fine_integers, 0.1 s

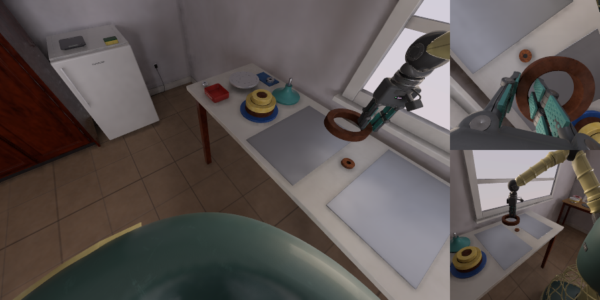R 749 -206 185, 0 0 -100, -20 98 0, 29. Camera 117 34 601, 55 28 -79, 46 -89 0
74866,-20562,18455,3162,-31218,62,2874

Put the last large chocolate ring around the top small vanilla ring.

76836,-15325,18513,3176,-31280,-13,0
